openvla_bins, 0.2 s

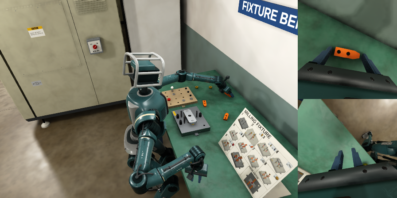R 252 432 1120, 10 81 57, -94 -10 32, 27. L 687 -48 1803, 62 47 63, 41 49 -77, 92. Base. Camera 1085, -11 -81 -57

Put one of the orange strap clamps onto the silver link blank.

128 128 128 128 128 128 62 128 128 128 128 128 128 213 128 128 128
